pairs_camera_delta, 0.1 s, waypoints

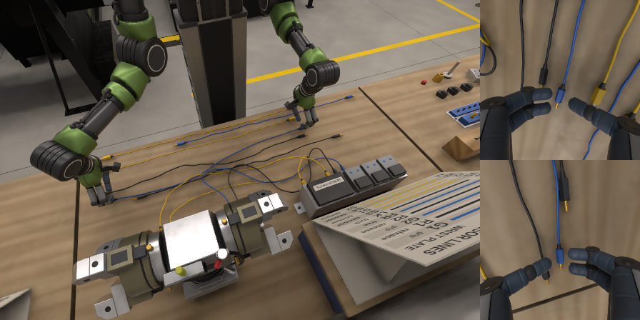R -418 114 722, 7 71 70, 28 66 -70, 21, tips 0 -20 129, 12 19 131, -12 19 130. L 241 -142 881, 12 70 71, -45 -60 66, 22, tips 0 20 129, 12 -19 131, -12 -19 131. Base. Camera 691, -1 -55 -84

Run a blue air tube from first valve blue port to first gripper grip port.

R: position x=+1 y=+5 z=+6 rotation rx=+0.1 ry=-0.4 rz=-0.3 grip=-1 thumb thumb_x=+0 thumb_y=+1 thumb_z=-1 index index_x=+0 index_y=+1 index_z=+0 middle middle_x=+0 middle_y=+0 middle_z=+0 | L: position x=+0 y=+6 z=+6 rotation rx=+0.1 ry=+1.4 rz=+2.1 grip=-1 thumb thumb_x=+0 thumb_y=-1 thumb_z=-1 index index_x=+0 index_y=+0 index_z=+0 middle middle_x=+0 middle_y=+0 middle_z=+0 | base forward=+0 left=+0 turn_left=+0.0
